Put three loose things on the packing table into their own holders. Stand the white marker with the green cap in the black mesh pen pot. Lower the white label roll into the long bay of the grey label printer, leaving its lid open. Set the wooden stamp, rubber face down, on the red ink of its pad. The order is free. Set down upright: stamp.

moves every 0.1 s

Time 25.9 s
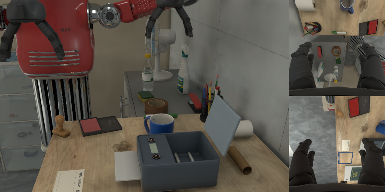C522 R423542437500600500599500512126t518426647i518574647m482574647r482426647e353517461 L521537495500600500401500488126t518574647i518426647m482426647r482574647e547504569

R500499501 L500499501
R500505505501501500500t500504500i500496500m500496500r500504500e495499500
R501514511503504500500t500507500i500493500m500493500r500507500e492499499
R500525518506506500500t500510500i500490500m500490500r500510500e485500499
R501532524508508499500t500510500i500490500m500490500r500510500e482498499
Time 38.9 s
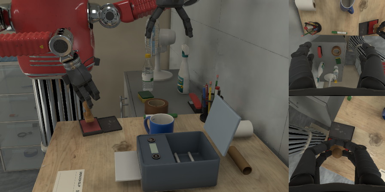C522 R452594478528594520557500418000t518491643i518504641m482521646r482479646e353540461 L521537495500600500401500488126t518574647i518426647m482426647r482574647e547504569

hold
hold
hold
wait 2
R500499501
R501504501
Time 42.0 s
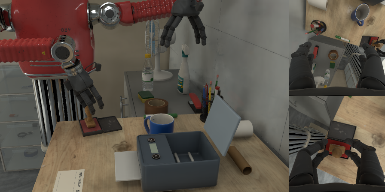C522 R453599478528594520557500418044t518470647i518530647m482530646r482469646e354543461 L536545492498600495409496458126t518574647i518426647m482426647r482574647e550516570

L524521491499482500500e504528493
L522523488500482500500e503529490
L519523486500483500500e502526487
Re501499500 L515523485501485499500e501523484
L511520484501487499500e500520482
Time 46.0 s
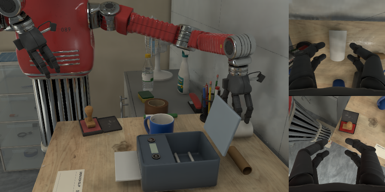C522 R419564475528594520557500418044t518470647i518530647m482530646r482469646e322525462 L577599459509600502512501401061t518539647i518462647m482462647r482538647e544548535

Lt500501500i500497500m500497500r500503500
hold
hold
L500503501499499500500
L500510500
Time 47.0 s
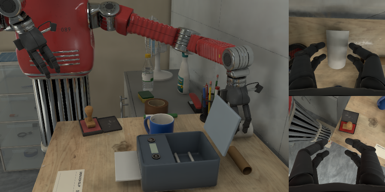C522 R419564475528594520557500418044t518470647i518530647m482530646r482469646e322525462 L577609459509600501512500401058t518537646i518463646m482463646r482537646e543551535

Lt500499500i500501500m500501500r500499500
hold
Lt500496500i500505500m500506500r500494500
Lt500485497i500521496m500521496r500479496
Lt500477494i500533490m500533490r500467490
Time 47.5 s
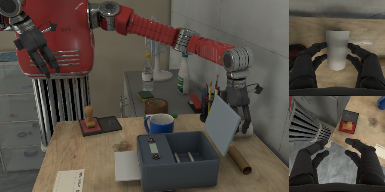C522 R419564475528594520557500418044t518470647i518530647m482530646r482469646e322525462 L577609459509600501512500401049t518533646i518468646m482467646r482534646e543551535

Lt500476493i500533488m500535488r500465488
hold
Li500531489r500466489
hold
hold
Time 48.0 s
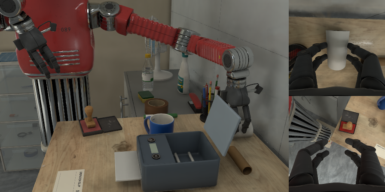C522 R419564475528594520557500418044t518470647i518530647m482530646r482469646e322525462 L577609459509600501512500401047t518533646i518469646m482468646r482534646e543551535

L500485501
L498470501500501501500
L490459501500506500500
L479458500500511500500t500495499i500511497m500513496r500484495
L471457500499516499500t500490499i500510499m500512498r500487497
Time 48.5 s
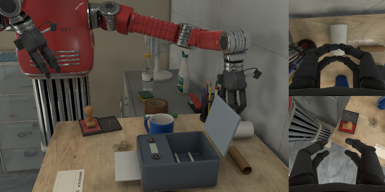C522 R419564475528594520557501418044t518470647i518530647m482530646r482469646e322525462 L572594459509600500502499400000t518511640i518498637m482495639r482507639e545546537

L472465500499515499500t500511507i500485510m500487509r500512508
L484481501t500508506i500488509m500491508r500509507
Lt500504503i500492506m500495505r500504504
L500499500t500495501i500501502m500502502r500498502
Lt500494500i500504500m500505500r500496500
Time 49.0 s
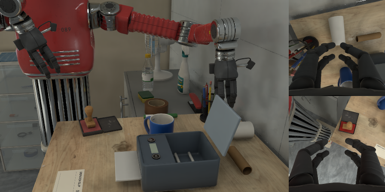C522 R419564475528594520557501418044t518470647i518530647m482530646r482469646e322525462 L566587458510600498491499400009t518514647i518489647m482489647r482512647e546544539

Lt500495500i500505500m500506500r500495500
Lt500495500i500505500m500506500r500495500
Lt500499500i500499500m500499500r500501500
L510501499500496500500t500505500i500493500m500492500r500506500
L524505497501492500500t500509500i500489500m500489500r500510500
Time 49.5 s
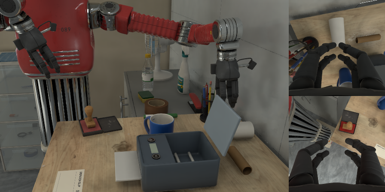C522 R419564475528594520557500418044t518470647i518530647m482530646r482469646e322525462 L569588458510600499495499400008t518513647i518489646m482489647r482512646e546544538

L529514497501489501500t500511500i500487500m500487500r500511500
L525524497501488501500t500511500i500488500m500488500r500512500
R500499501 L515528499500492500500t500511500i500488500m500488500r500512500
L506525500t500511500i500488500m500488500r500512500
L501515501t500511500i500488500m500488500r500512500
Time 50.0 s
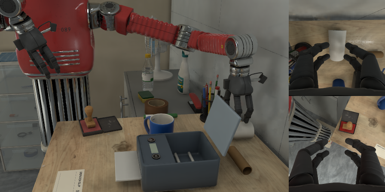C522 R419564475528594520557500418044t518470647i518530647m482530646r482469646e322525462 L578600457508600501508500400044t518530647i518471647m482471647r482529647e543548533

Lt500511500i500488500m500488500r500512500
Lt500509500i500490500m500490500r500510500
L500498501i500493500
hold
L500501501
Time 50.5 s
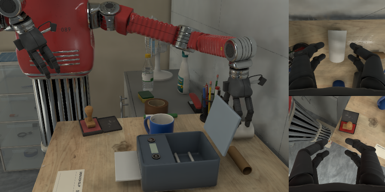C522 R419564475528594520557500418044t518470647i518530647m482530646r482469646e322525462 L578601457509600501508500400066t518541647i518459647m482459647r482541647e543548533

L500507501500499500500t500504500i500496500m500496500r500504500
L500513501
L500515501
L499514501t500497500i500503500m500503500r500497500
L499512501t500495499i500507499m500507499r500493499
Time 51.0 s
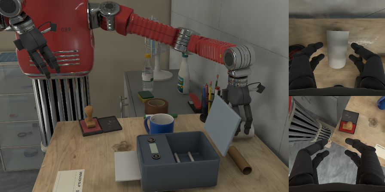C522 R419564475528594520557500418044t518470647i518530647m482530646r482469646e322525462 L577608457509600501509500400069t518543647i518457647m482458647r482542647e543550533

L500510501t500500499i500501500m500500499r500499500
L500506501t500499500i500501500m500501500r500499500
Lm500499500
hold
Lt500498500i500502500m500502500r500498500
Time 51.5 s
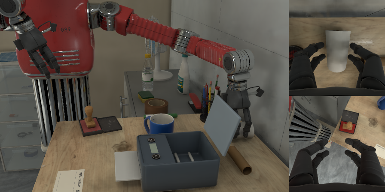C522 R419564475528594520557500418044t518470647i518530647m482530646r482469646e322525462 L577611457509600501509500400065t518541647i518460646m482460646r482540647e542552533

Lt500495500i500505500m500505500r500495500
Lt500495500i500505500r500495500
Lt500495500i500505500m500505500r500495500
Lt500495500i500505500m500501500r500495500
Lt500499500i500502500m500502500r500498500
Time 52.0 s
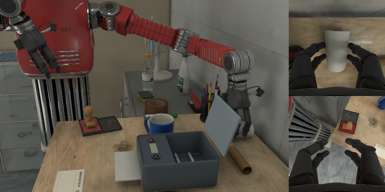C522 R419564475528594520557500418044t518470647i518530647m482530646r482469646e322525462 L577611457509600501509500400055t518535647i518464647m482463647r482536647e542551533

Lt500490498i500516497m500516497r500484497
Lt500481495i500528492m500529492r500472492
Lt500476493i500535489m500535489r500465489
Li500533489
hold
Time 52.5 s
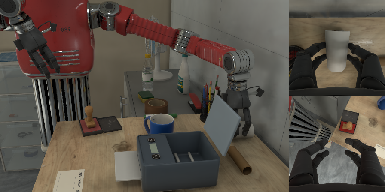C522 R419564475528594520557500418044t518470647i518530647m482530646r482469646e322525462 L577611457509600501509500400051t518534646i518466646m482466646r482534646e542551533

hold
L500483500
L497467500500501500500
L487457501499506499500
L474457504499512499500
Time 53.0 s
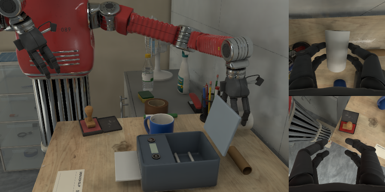C522 R419564475528594520557501418044t518470647i518530647m482530646r482469646e322525462 L574599457510600500503499400051t518534646i518466646m482466646r482534646e544548534

L465457504500517499500
L461460502500519499500
L459463499499520499500
L459464496499521500500
L460466493499521500500
